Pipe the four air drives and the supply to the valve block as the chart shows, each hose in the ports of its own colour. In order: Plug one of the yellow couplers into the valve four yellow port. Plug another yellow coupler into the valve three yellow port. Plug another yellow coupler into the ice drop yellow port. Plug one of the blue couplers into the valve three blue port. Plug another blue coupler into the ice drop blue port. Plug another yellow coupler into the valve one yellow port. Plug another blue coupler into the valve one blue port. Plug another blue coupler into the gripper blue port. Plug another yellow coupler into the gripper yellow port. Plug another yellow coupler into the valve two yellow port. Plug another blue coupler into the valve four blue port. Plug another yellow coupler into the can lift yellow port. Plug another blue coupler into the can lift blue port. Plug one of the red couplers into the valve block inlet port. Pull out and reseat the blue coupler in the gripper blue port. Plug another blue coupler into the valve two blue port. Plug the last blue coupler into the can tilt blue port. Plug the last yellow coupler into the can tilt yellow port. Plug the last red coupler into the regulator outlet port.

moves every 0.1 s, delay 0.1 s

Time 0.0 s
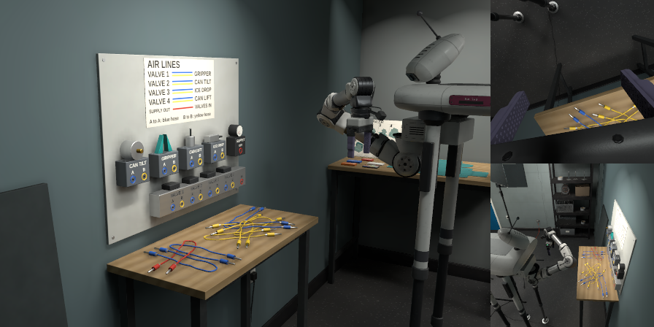C511 R593573665500600500437500423110e583546749

hold
B500501500
B501505501
B503511503
B505517505
B507523506
B508528507
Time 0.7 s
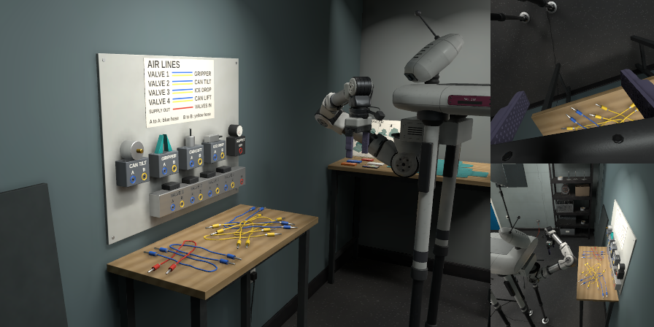C511 R590573662500600500437500422110e579546746

B509532508
B510536510
B511539511
B512542511
B512544512
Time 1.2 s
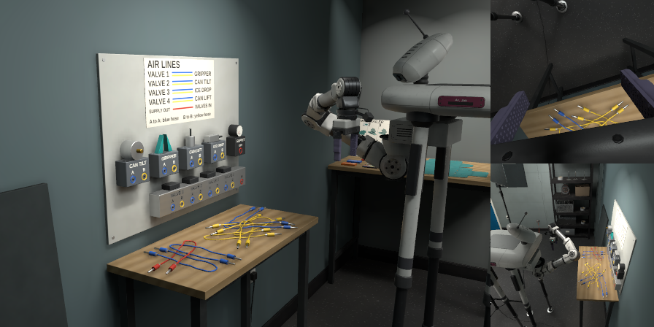C511 R577573649500600500440500420110e563546732

B512546512
B512547513
B513547512
B513546512
B512544511
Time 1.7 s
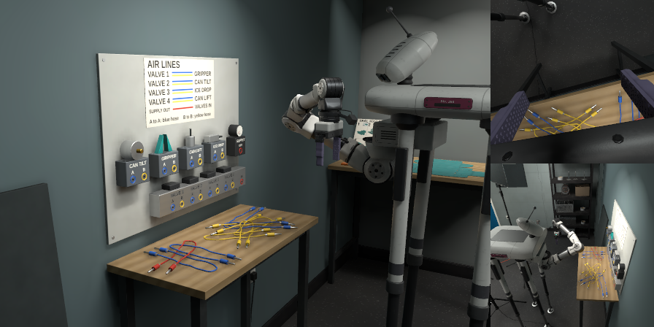C511 R559573630500600500443500418110e542546712

B511541511
B511538510
B510535510
B509531508
B507526507
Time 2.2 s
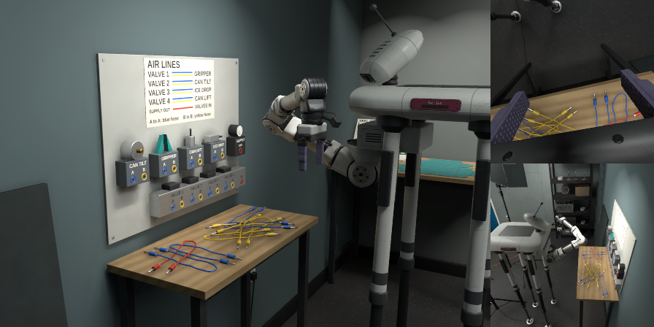C511 R544573612500600501446500416110e524546694

B506521506
B504516505
B503510503
hold
hold
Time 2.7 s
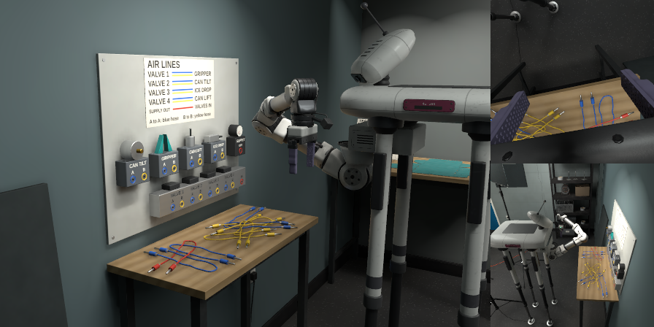C511 R537573603500600501448501415110e515546685

hold
hold
R501501499499500499500
R504501498498501497500
R507501497497503494500e500502504
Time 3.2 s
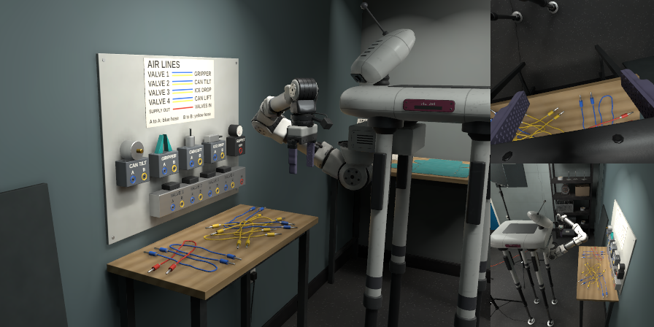C511 R537573603500600500448500415110e515546685

R510501494496504491500e501502507
R513501492494505488500e502503509
R516500491492506486500e501507511
R518498490491508483500e501509513
R520495488490510481500e501510515
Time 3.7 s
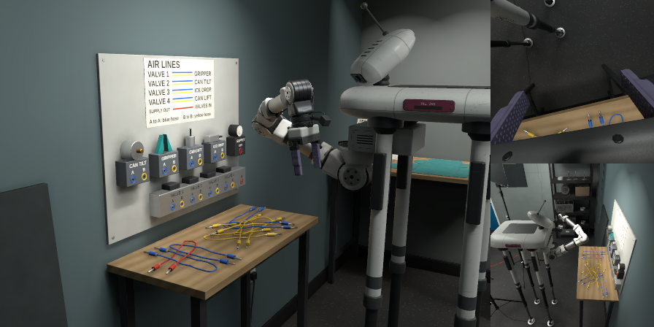C511 R542574600516598491442502418110e515548688

R521490486489511478500e502510516
R521484484488513475500e503511519
R520478483487516472500e504513520
R517472482487518470500e506513523
R512465482487520467500e508513525
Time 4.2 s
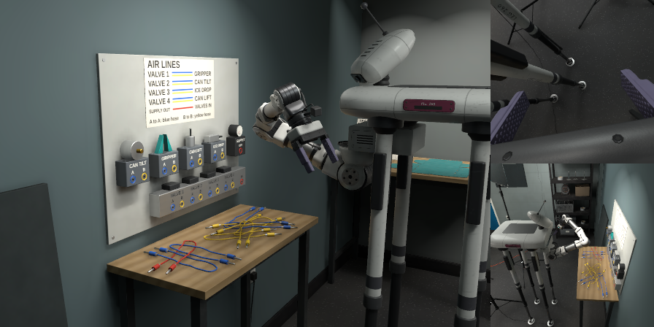C511 R552568593547582467429513431110e516552696

R506458483487521464500e511513528
R497451485488524461500e514513529
R487448488489526459500e518512532
R476447492490528457500e522511534
R464449498490530455500e528509536
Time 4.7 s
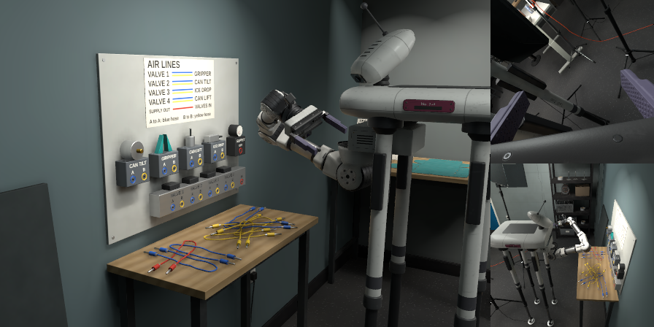C511 R554547585564535431425548454110e522558709

R451455504491531453500e533508537
R440465511493533452500e538506537
R431478518495534452500e542504535
R425493527496535451500e546502533
R421510536496536450500e548502529
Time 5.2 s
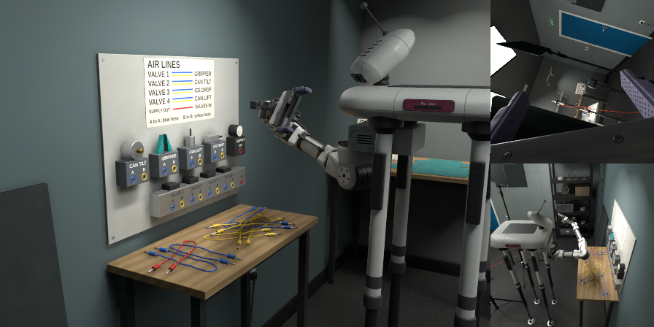C511 R529526587523486404464591478110e539561727

R419527549496537448500
R422545563496538447500
R431559577494539446500e556513524
R444569588491539446500e554523522
R460575597487539447500e552535519
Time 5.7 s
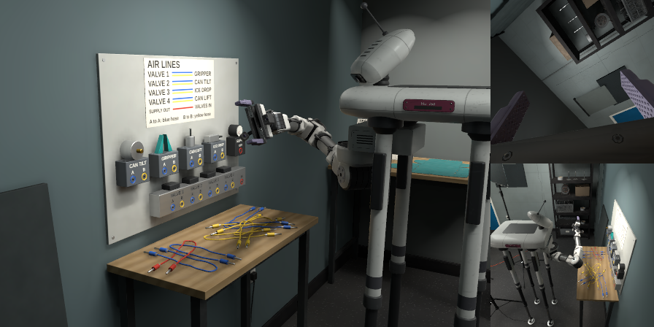C511 R491541614448491415535588470110e565563741

R474575601482539451500e551544516
R487574599478538456500e548553512
R497571593476538460500e540552506
R504567584476536462500e534545501
R510562572479534463500e523532499
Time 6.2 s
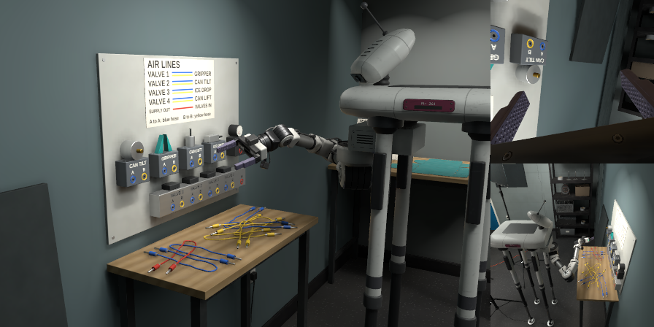C511 R478578662415531458550527418110e589586748

R515557561483531464500e514519499
R521551552488528465500e506506499
R525543545491526466500e501495500
R528534538493523467500e497488501
R529525532496520469500e494485502
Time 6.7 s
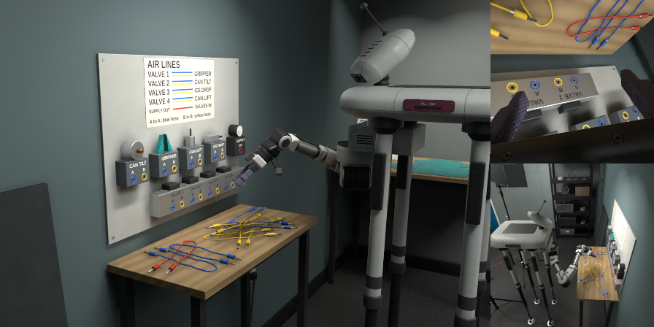C511 R487606692432572485503483401110e597596747

R530517527498518471500e492482502
R530510523499516474500e492481501
R529505520500514476500
R526500517500512479500e492483500
R523497514501510482500e491488500
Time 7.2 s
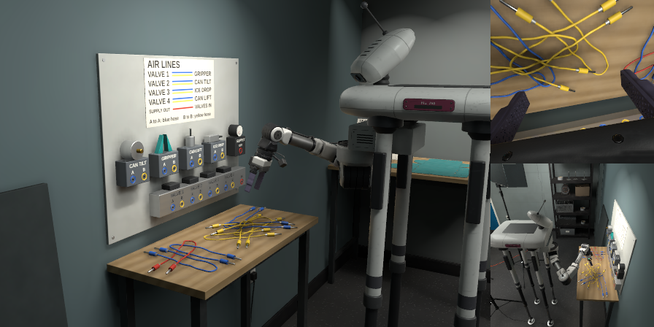C511 R502614705470595496466485407110e595588748

R521495511501508484500e493489500
R518494509501507487500e496489500
R515495506501506489500e496491500
R510496505501504492500e496494500
R507497503501502495500
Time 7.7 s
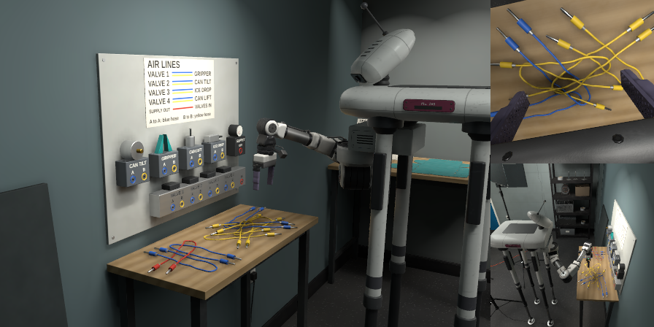C511 R513612710495600499450497413110e593583748

R504499502500501497500
hold
hold
hold
hold
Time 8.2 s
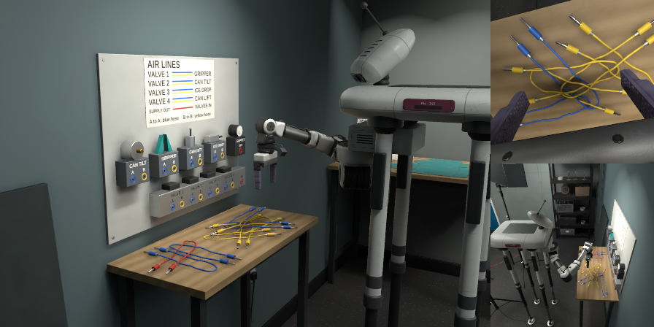C511 R515612711500600500449500414110e592582748

hold
R499499499
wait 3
R499502504501504501497e505497500
R499505508502508503488e510491498
R498509515503515505500e519480496
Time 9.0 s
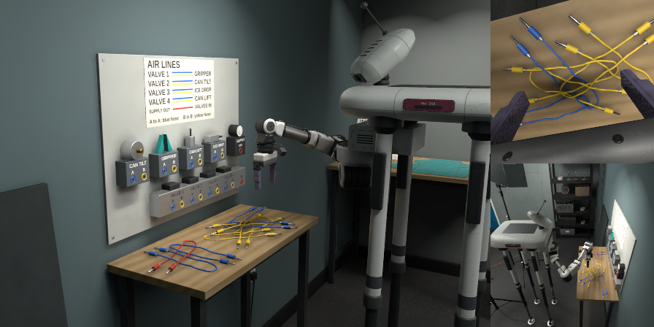C511 R514612711500600500447500415110e592581748

R497512521505520506484e523480496
R495514527507525507500e520487497
R494517528508527508489e513497498
R494517529509529507500
R495517529510529506489
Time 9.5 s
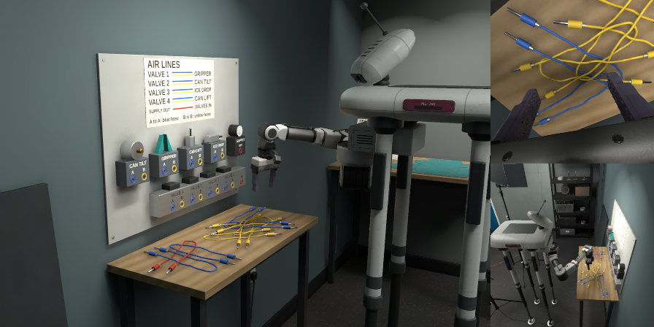C511 R512618722492599511421500439076e601574746

R494516530511529505500
R494516530511528504490
R494516530511528503500e485494500
R494516529511528502489e480493500
R494517529512528501500
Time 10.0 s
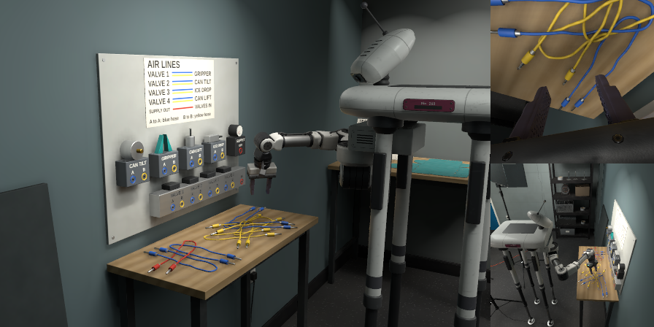C511 R510626737495595532401500485055e598573747

R495518529512528500490e471497500
R495522529511529498500e466490498
R495526529511528497494e463493497
R495533524509523497500e467508499
R496538518507517498500e472520500
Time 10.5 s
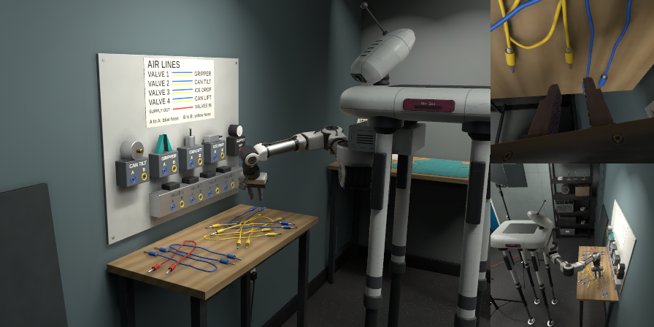C511 R507637752517586547406500534028e583570746

R498533510504510499500e484519501
R500524504e490513500
R500511500500501500500
hold
hold
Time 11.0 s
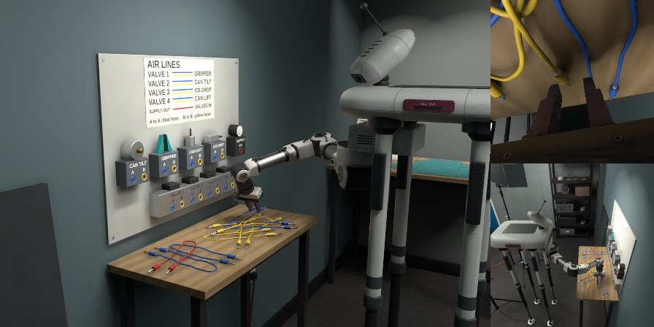C511 R506650757527583549413500549028e575577746

hold
R504501501497497501500
R509502501494496503500
R512507501493495504500
R510512499493495504500
R505516499495496502500
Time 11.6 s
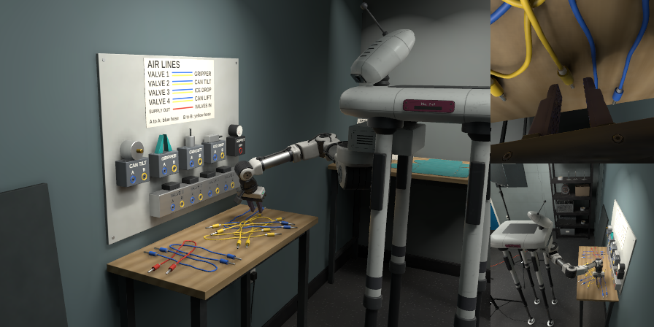C511 R509651757522587545411500545028e581578747

R501515498
R500510499
hold
R500500500
R500500500500500500473
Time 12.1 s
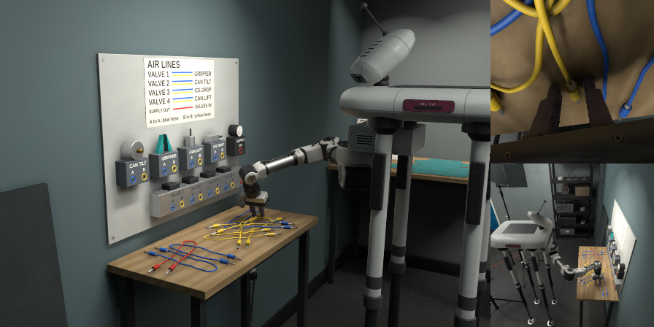C511 R510657757519589542409500542028e584582748

hold
hold
hold
hold
hold
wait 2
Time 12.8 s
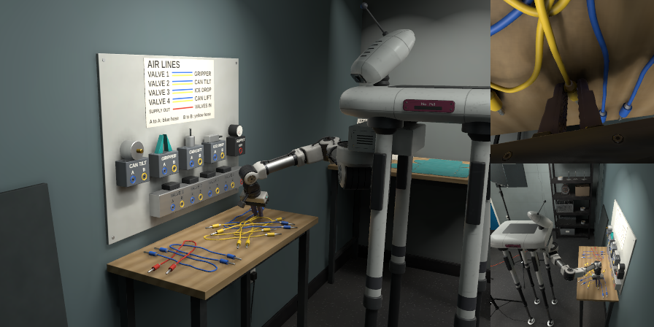C511 R510657757519589542409500542014e584582748

R499493498
R498484496e499488499
R497470494501496500500
R497461493501491500500
R498463494502484499500
R499471496502478499500e517479497
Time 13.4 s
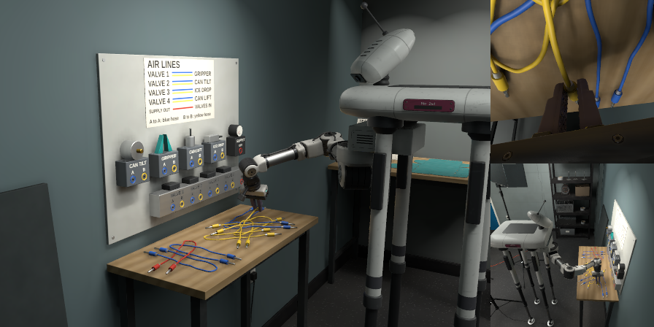C511 R509647755517588544407499537014e585575747

R500482499503472499500e521482496
R500489501504470500500e527485496
R501494502504469500500
R501494502504469500500
R501495502503468501500
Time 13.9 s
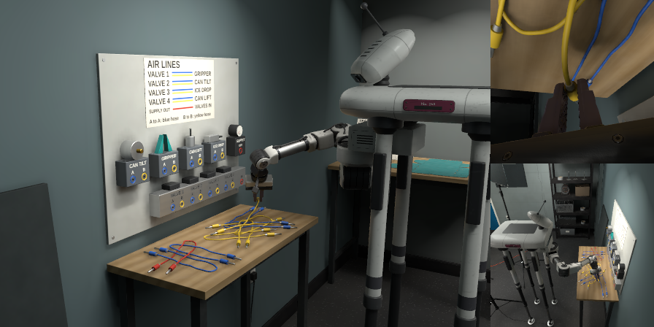C511 R509637754495585552400500492014e597567745

R501495502503468501500e539496492
R501494502503469502500e540497490
R500494502503469502500e539499489
R497495504503469503500e537503489
R493497507502470503500
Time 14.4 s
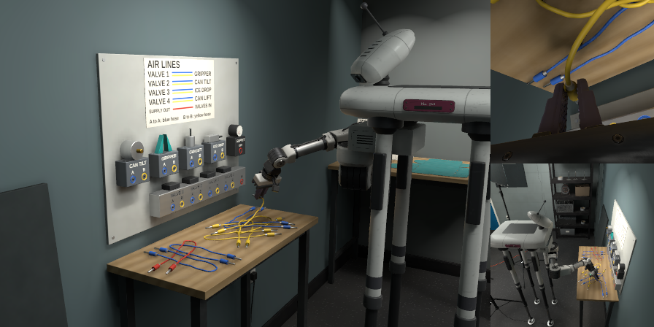C511 R509635755466582547419500441014e616566742

R485499512502475503500
R478501515501481502500
R477503514501488501500
R482503511e486502506
R491501506
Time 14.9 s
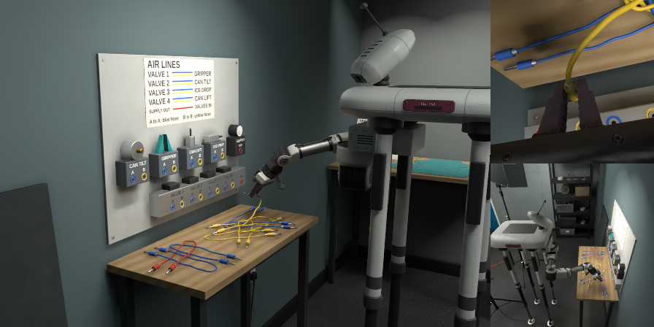C511 R501634761448579532447500415014e621570741

R497500502
hold
hold
R493485509
R486472516499500499500
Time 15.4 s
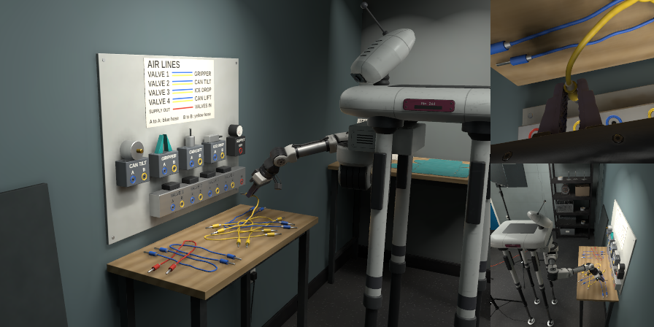C511 R499635762447579532448500415014e618569742

R484474516
R487489511
R490499507
R492500505
R492500504e493500502
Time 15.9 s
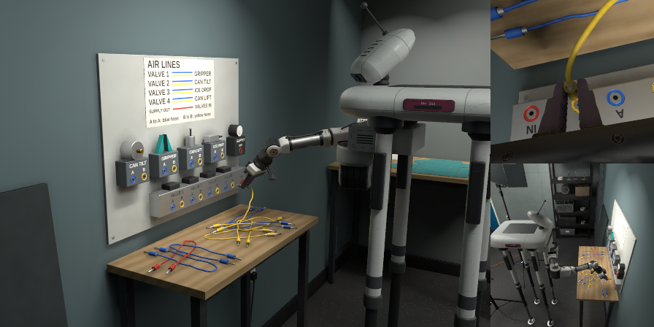C511 R493627768448579531448500415014e612567743

R491499505e490499502
R490500507e490499502
R489500507
R492500506
hold
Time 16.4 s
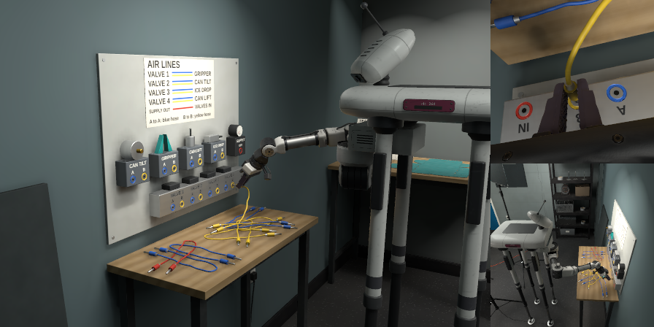C511 R488626771448579531448500414014e608567744

hold
hold
R496500504
R492500506
R489500508
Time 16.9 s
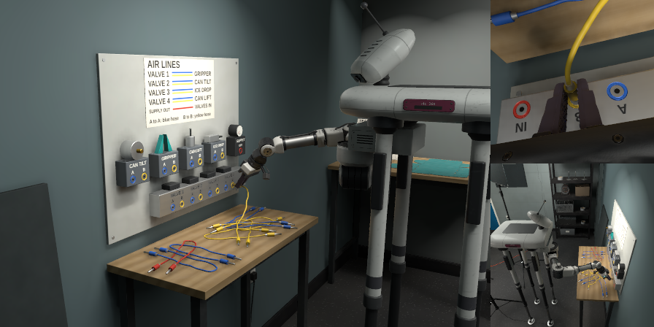C511 R487626771448579531448500414014e606567744

R488501509
R488501509
hold
hold
hold
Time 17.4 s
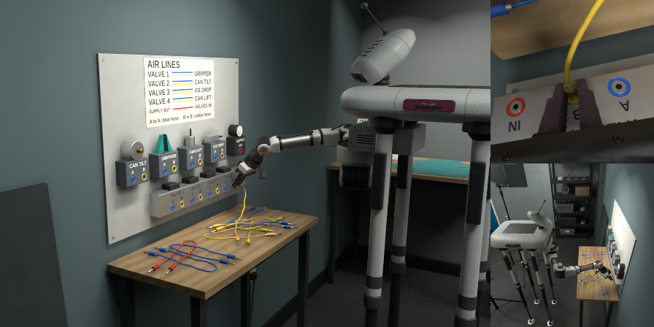C511 R484626773449580531448500414014e603568745

hold
R495500505
R494500505
hold
hold
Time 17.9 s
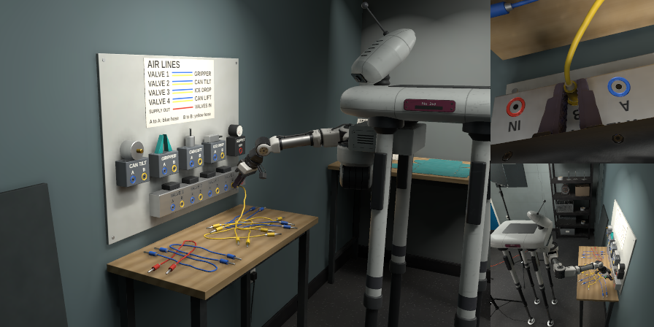C511 R484626773449580531448500414014e603568745

R498500503
R501500500501500501513
R502500500e503498499
R501500500501500501500e502497499
hold
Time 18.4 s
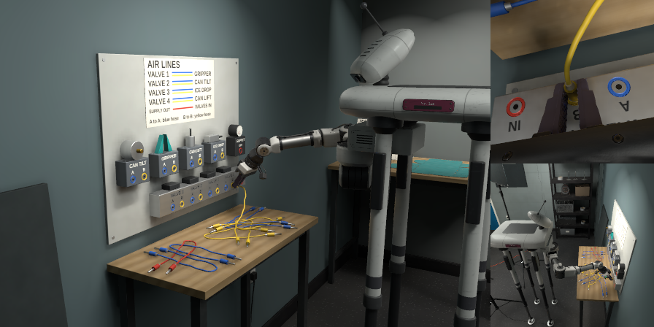C511 R484626773448580531448500414014e604568745

R501499500
hold
hold
hold
R504495497
R509487494
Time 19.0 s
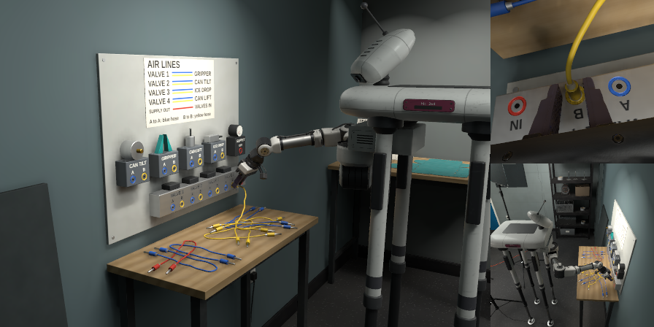C511 R484626773448579532448500414027e604567745

R518474489
R525465485e526479488
R527464479500498500500e530478485
R522469475500494500500e526491489
R506483468500486500500
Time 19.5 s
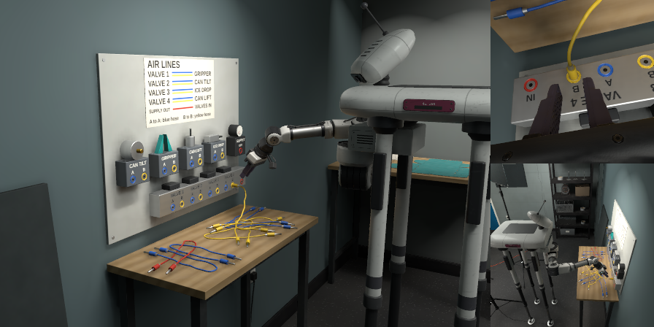C511 R495612766447579531450500414027e614560740

R490498462499478500503
R475514457499472500500
R467521456499469500504e477527514
R463526456500468500500e469529515
R464530457500469500500e465532514
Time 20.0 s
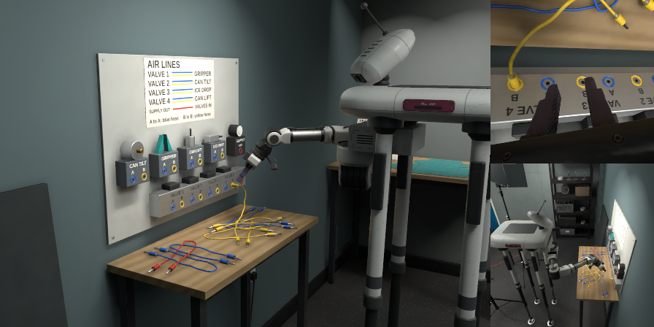C511 R486615746439579507489500401031e614568743

R468536461500472501500e467537512
R473541467500476501500e468535508
R481545477500483500500e476533505
R488546485500489500500e482530503
R494536493
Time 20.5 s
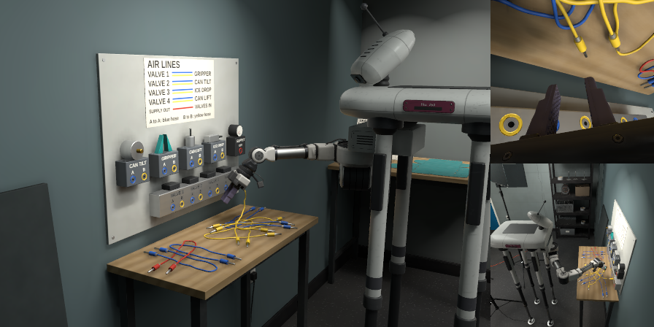C511 R472635730441579482529500404031e598585748

R498526497500498500500
R500512500
hold
hold
hold
R497502497500502499500
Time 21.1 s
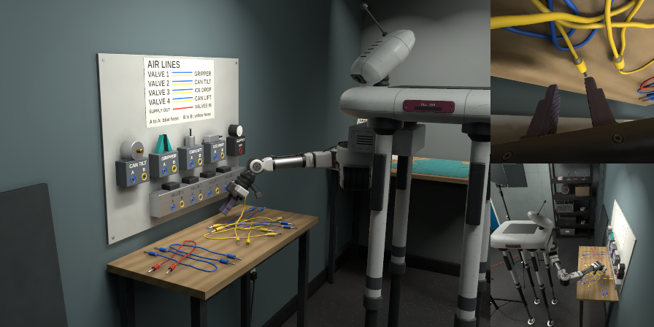C511 R471644729442579480532500405031e595592748

R493506494500503498500
R487513488501505497500
R484519487502506496500e473493500
R487522488501505496500e478496500
R493521494501503498500
